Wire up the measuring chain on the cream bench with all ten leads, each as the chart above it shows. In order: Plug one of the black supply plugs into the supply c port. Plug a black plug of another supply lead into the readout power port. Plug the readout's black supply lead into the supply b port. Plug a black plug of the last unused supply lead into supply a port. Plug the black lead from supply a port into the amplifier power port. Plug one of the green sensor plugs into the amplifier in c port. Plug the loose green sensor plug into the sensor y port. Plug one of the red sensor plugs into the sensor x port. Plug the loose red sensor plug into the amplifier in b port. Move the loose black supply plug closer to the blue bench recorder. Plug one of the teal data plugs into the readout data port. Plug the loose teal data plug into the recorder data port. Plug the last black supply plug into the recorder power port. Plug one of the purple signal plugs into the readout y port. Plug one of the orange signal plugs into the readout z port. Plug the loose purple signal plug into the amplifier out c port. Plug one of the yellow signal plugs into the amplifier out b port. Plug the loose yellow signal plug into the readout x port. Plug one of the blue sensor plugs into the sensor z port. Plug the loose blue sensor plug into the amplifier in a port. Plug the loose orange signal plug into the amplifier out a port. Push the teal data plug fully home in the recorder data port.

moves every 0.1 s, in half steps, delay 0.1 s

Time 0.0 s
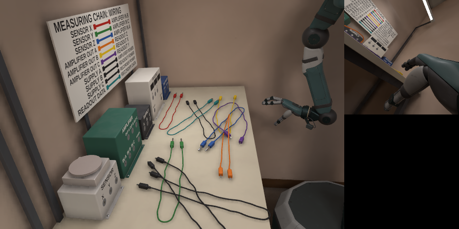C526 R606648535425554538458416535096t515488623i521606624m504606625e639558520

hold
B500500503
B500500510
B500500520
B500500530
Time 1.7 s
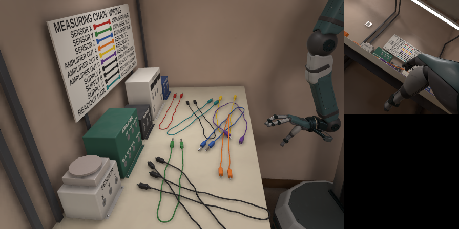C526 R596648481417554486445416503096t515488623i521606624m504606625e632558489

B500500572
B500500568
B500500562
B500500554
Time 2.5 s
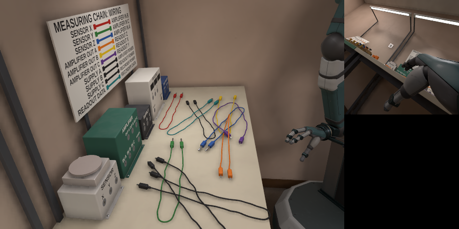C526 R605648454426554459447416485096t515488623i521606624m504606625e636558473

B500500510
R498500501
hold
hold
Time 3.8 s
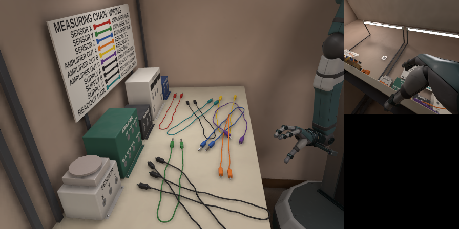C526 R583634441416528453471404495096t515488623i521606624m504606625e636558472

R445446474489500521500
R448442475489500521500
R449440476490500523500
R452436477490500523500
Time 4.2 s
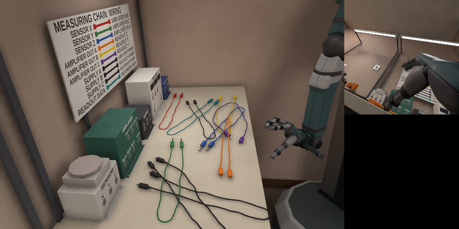C526 R571621435413510452487401503096t515488623i521606624m504606625e635557472

R453434478490500523500
R500500500500500500500
hold
hold
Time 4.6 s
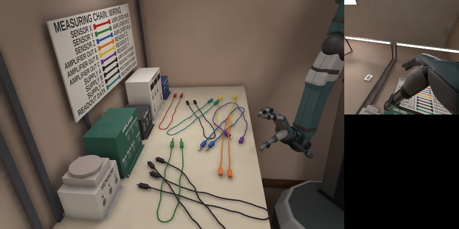C526 R567615433413502451494400506096t515488623i521606624m504606625e635557471

hold
hold
R500498500
R496490498500500503500
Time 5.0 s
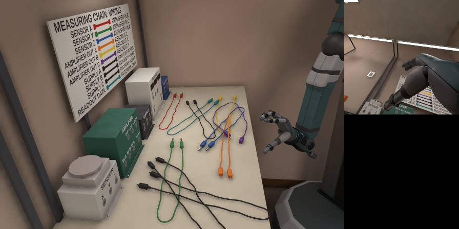C526 R567615433413502451494400506096t515488623i521606624m504606625e634557471

R488484494496500505500
R500500500500500500500
hold
hold
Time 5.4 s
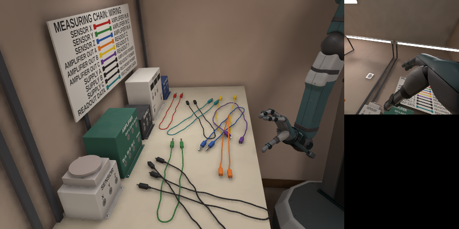C526 R566614433413502452495400506096t515488623i521606624m504606625e633556471

hold
hold
R499500498
R493502498500500497500
R488506494504500495500
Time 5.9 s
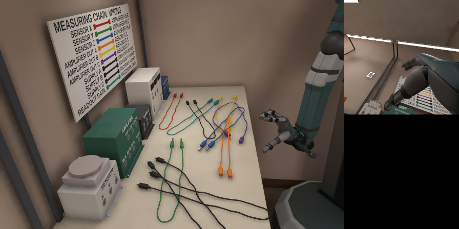C526 R566614433413502451495400506096t515488623i521606624m504606625e633556471

R500500500500500500500
hold
hold
hold
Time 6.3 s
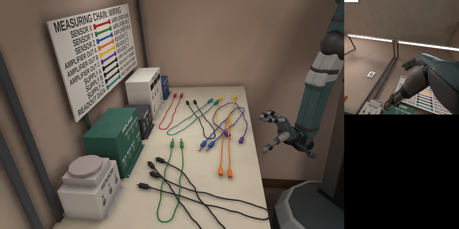C526 R566614433413502451494400506096t515488623i521606624m504606625e633556471

hold
R497498500
R484492492
R468484484
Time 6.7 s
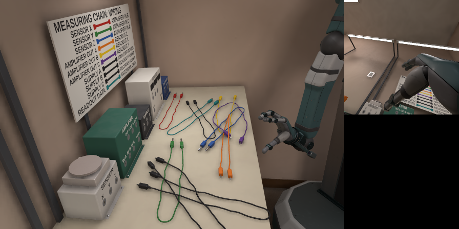C526 R565614433413502451494400506096t515488623i521606624m504606625e632556470

R463480481
R465482484
R477488490
R492496496
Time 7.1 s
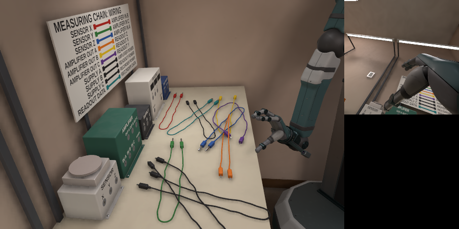C526 R557610429413502451494400506096t515488623i521606624m504606625e628553468

hold
hold
hold
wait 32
R493494498
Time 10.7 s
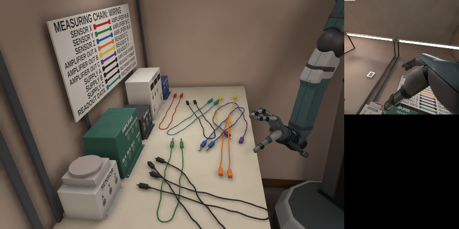C526 R557610429413502451494400506096t515488623i521606624m504606625e628553468

R488486494500500503500
R485484494498500504500
R488484494496500505500
R488484494496500505500
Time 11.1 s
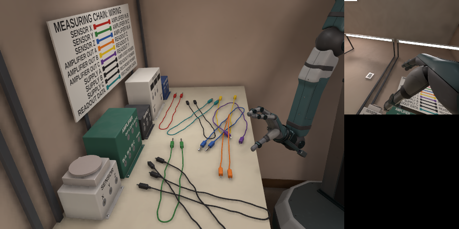C526 R554607428413499451497400507096t515488623i521606624m504606625e627553468

R488484494498500504500
R488484494498500504500
R488484494498500504500
R493488498498500504500
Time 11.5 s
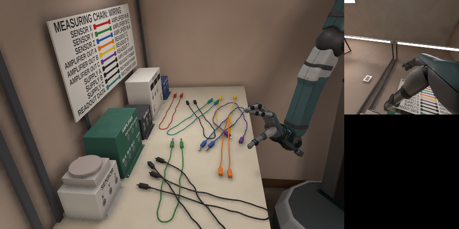C526 R552603426413496451500400509096t515488623i521606624m504606625e627552467

R497496500
hold
hold
R497496500
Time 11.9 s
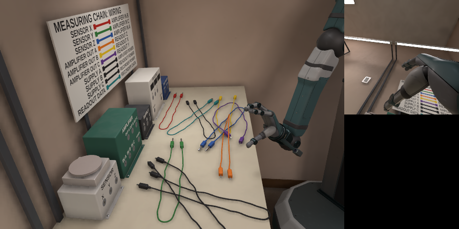C526 R551603426413495451501400509096t515488623i521606624m504606625e628553468

R496496498
hold
hold
hold
hold
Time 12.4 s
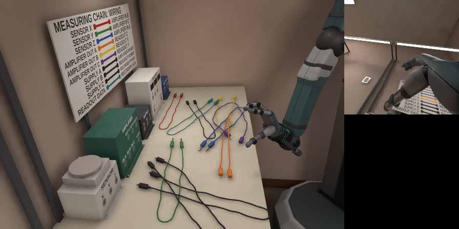C526 R551602426413494451501400509096t515488623i521606624m504606625e627552468

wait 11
R497492500500500503500
R500500500500500500500
hold
hold
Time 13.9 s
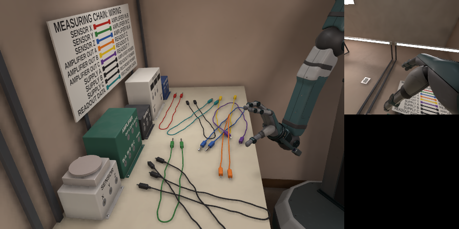C526 R551602426413495451501400509096t515488623i521606624m504606625e627553468

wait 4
Ri501500500
Ri502500500m501500500
Ri502500500m502500500
Rm502500500
hold
hold
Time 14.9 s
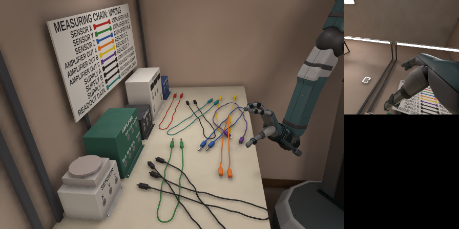C526 R551602426413495451501400509096t515488623i523606624m506606625e627553468

hold
R496498498t500501500i500499500m500499500
R500500500t500511501i500485501m500488500
Rt500513501
Rt500514501i501488500m500488500
Rt500513500i501489500m500488500
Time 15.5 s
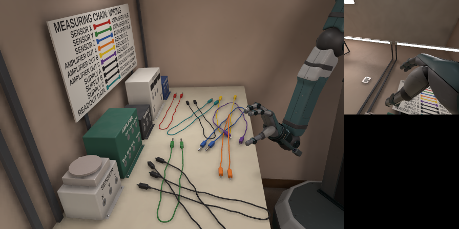C526 R551602426413494451501400509079t515499624i523591625m506595625e628553468

Rt500513500i500489500m500488500
Rt500505500i500495500m500489500
Rt500504500i500497500m500495500
Ri500498500m500499500
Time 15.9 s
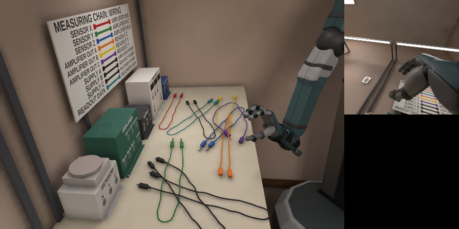C526 R551602426413494451501400509055t515511625i524581625m506581625e628553468

Rt501514498i499492499m500495498
Rt500503500i500498500m500498500
Rt500498500i500501500
Rm500502501
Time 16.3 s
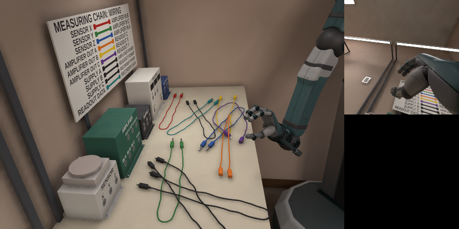C526 R551602426413494451501400509044t516518624i524577625m506578625e628553468

Ri500502500
hold
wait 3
R499498498
hold
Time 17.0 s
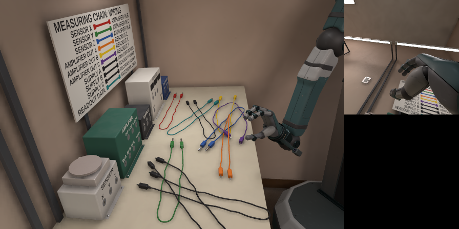C526 R551602426413495451501400509050t515514624i524579625m506580625e627552468

hold
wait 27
R497498500
R493494498
R489492496
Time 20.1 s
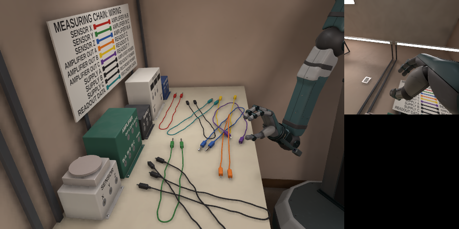C526 R550602426413495451501400509050t515514624i524579625m506580625e626552467

R487490493
R480484490
R472478486
R467470483
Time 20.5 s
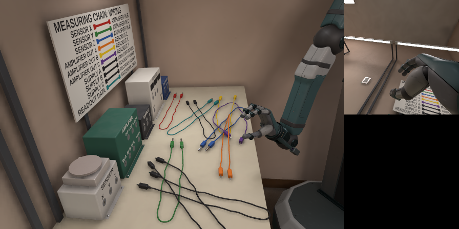C526 R546599424413494451501400509050t515514624i524579625m506580625e622548465

R460462481
R457456480
R457452480
R457448480
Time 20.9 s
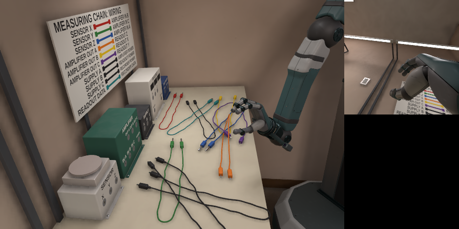C526 R538590419413494451501400509050t515514624i524579625m506580625e613539461

R463452481
R476470488
R492488496
hold
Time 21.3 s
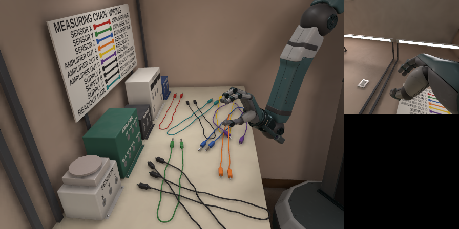C526 R531582416413495451501400509050t515514624i524579625m506580625e607532458

hold
R478504530511512491500
R457506559522522483500
R453504574525526480500
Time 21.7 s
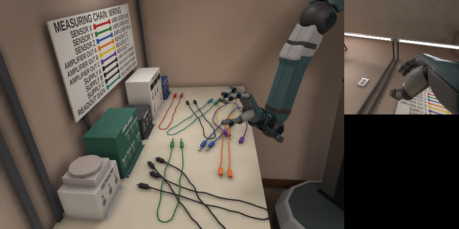C526 R528582421410501457497400504050t515514624i524579625m506580625e602526459

R460502579527526479500
R471498580526524478500
R481496583526524478500
R490492589526522478500
